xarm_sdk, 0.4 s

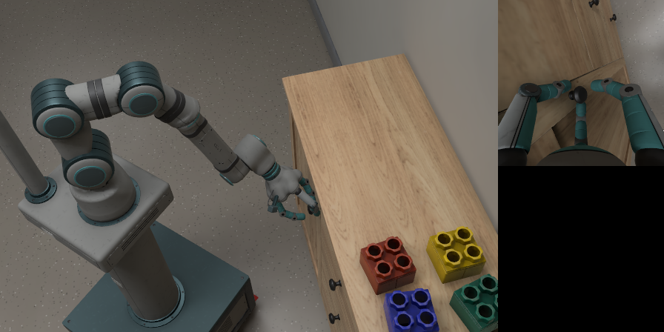R 404 -392 661, 15 -57 -81, 21 82 -53, 43, tips 0 -31 179, 27 16 178, -27 16 179. Camera -405 -928 2152, 45 42 -79, 57 -81 -11
arm.set_servo_cartesian([403.6, -391.8, 660.9, -146.6, 14.1, 174.5])
arm.set_gripper_position(199)
arm.move_thumb(0.0, -31.3, 178.7)
arm.move_index(27.1, 16.0, 178.4)
arm.move_middle(-27.2, 16.0, 178.5)

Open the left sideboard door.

arm.set_servo_cartesian([405.4, -393.8, 659.1, -146.5, 14.3, 174.6])
arm.set_gripper_position(192)
arm.move_thumb(0.0, -28.6, 179.4)
arm.move_index(25.7, 15.1, 179.0)
arm.move_middle(-25.7, 14.2, 179.4)
